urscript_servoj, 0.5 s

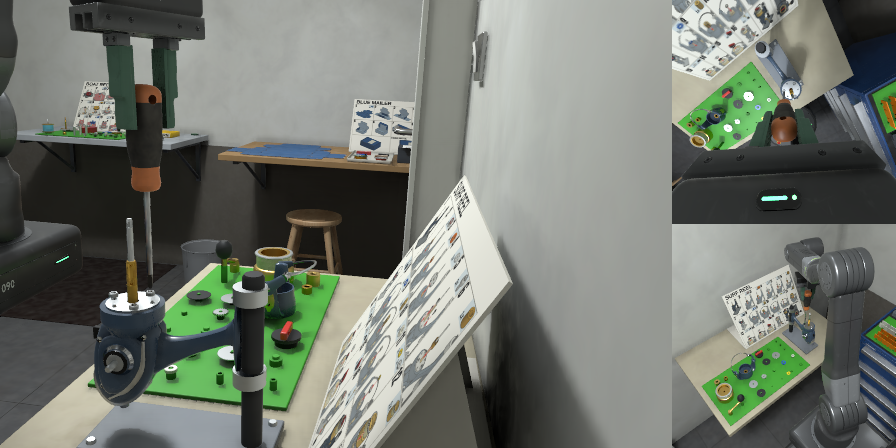R joints 23 27 77 -1 74 6, 489 -257 332, 3 -2 -100, -49 -87 1, 31. Torso joints 471. Base. Camera 747 -768 373, -13 96 -25, 99 15 5
servoj([0.4040, 0.4679, 1.3507, -0.0095, 1.2879, 0.1102])
rq_move(183)
set_torso([0.471])
set_base([0.000, 0.000, 0.0000])

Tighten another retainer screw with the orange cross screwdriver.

servoj([0.4137, 0.4706, 1.3368, 0.0298, 1.3153, -1.0908])
rq_move(254)
set_base([0.000, 0.000, 0.0001])
